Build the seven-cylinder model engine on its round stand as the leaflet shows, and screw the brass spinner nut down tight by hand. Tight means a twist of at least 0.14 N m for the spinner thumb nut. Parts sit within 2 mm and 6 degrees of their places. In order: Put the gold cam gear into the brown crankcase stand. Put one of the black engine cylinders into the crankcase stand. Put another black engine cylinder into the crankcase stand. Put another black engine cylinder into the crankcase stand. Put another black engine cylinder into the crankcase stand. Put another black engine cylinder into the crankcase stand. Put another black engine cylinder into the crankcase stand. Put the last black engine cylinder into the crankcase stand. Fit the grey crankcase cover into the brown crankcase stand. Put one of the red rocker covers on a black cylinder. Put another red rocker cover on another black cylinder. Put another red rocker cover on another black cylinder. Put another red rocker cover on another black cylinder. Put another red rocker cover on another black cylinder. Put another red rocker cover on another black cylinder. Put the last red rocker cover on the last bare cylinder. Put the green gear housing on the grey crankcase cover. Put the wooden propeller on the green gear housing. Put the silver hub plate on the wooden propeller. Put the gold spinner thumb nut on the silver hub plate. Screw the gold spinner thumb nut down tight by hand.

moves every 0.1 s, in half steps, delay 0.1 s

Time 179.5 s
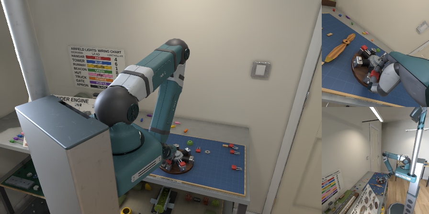C527 R508682460502599514556488582008t517530606i518560607m506545562e514553461

R502492499
R502486499
Rt500504497
hold
hold
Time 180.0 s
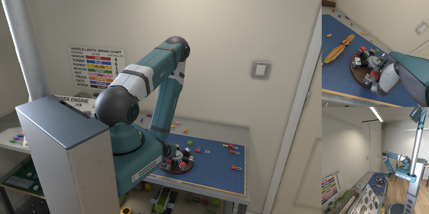C527 R509680460502599514556488582008t517530607i518560608m506545562e514551460

R498502501503504503500
R497506500505508506500
R497508500505508506500t500502497
R500508500
R500508500i501494497
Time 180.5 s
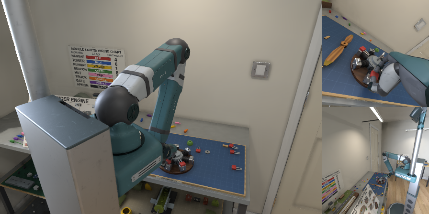C527 R508681460499599516560488579008t517530607i518560608m506545562e514553460

R499506498
R500504497
R503504500
hold
R503502503i501494498
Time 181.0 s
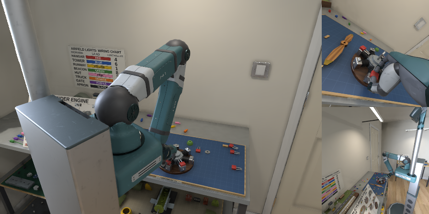C527 R508681460499599516560488579008t517530606i518560607m506545562e514554460

R501502504
R498502504
hold
R500504500
R503508500
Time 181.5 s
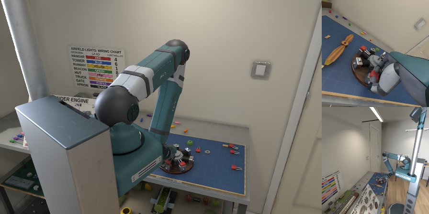C527 R508681460499599516560488579008t517529606i518560607m506545562e514554461

R503510500
R503506500
R501504502
hold
hold
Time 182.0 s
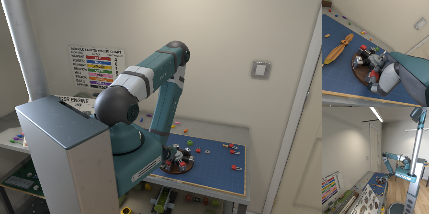C527 R508683460499599516560488579008t517529606i518560607m506545562e514555461

Rt500502499i501496498
Rt500501500i500498500
Rt500499500i500501500
Rt500496501i500503500
Rt499494500i499506500
Rt499491501i498514501m500499505
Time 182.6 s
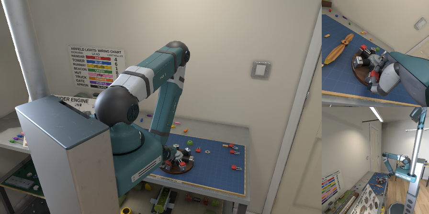C527 R508683460499599516560488579009t517528607i519559606m506545562e514555461

Rt500495500i498516502m500499506
Rt500499499i497516502m500500506
Ri499505501m500500506
Ri500498500m500500505
Ri500496500m500499505
